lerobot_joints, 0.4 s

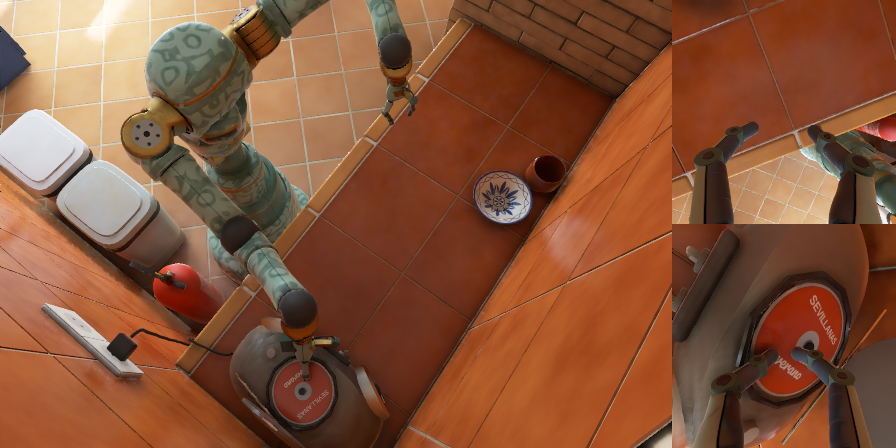R joints 71 6 12 60 -28 -97 26, 570 -328 150, 36 -41 -84, 55 -64 54, 9, tips 0 -9 96, 0 11 96. L joints 132 69 -121 114 -82 71 -72, 400 240 158, 31 -15 -94, -42 -91 0, 37, tips 0 24 97, 0 -24 97. Torso joints 394. Camera 648 -318 1093, -21 26 -94, 80 60 -1
{"right_j1.pos": 70.7, "right_j2.pos": 5.9, "right_j3.pos": 12.1, "right_j4.pos": 59.7, "right_j5.pos": -27.9, "right_j6.pos": -96.8, "right_j7.pos": 26.3, "right_grip.pos": 11, "right_thumb_x.pos": 0.0, "right_thumb_y.pos": -9.4, "right_thumb_z.pos": 95.6, "right_index_x.pos": 0.0, "right_index_y.pos": 10.5, "right_index_z.pos": 96.5, "left_j1.pos": 132.4, "left_j2.pos": 68.7, "left_j3.pos": -120.8, "left_j4.pos": 114.4, "left_j5.pos": -81.8, "left_j6.pos": 70.5, "left_j7.pos": -71.7, "left_grip.pos": 45, "left_thumb_x.pos": 0.0, "left_thumb_y.pos": 23.7, "left_thumb_z.pos": 96.6, "left_index_x.pos": 0.0, "left_index_y.pos": -24.3, "left_index_z.pos": 96.8, "t1.pos": 394.3}

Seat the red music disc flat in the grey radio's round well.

{"right_j1.pos": 70.6, "right_j2.pos": 5.3, "right_j3.pos": 10.7, "right_j4.pos": 62.5, "right_j5.pos": -29.5, "right_j6.pos": -97.5, "right_j7.pos": 27.0, "right_grip.pos": 15, "right_thumb_x.pos": 0.0, "right_thumb_y.pos": -11.7, "right_thumb_z.pos": 96.9, "right_index_x.pos": 0.0, "right_index_y.pos": 10.3, "right_index_z.pos": 96.2, "left_j1.pos": 132.4, "left_j2.pos": 68.7, "left_j3.pos": -120.8, "left_j4.pos": 114.4, "left_j5.pos": -81.8, "left_j6.pos": 70.5, "left_j7.pos": -71.7, "left_grip.pos": 45, "left_thumb_x.pos": 0.0, "left_thumb_y.pos": 24.2, "left_thumb_z.pos": 96.6, "left_index_x.pos": 0.0, "left_index_y.pos": -24.9, "left_index_z.pos": 96.8, "t1.pos": 394.3}
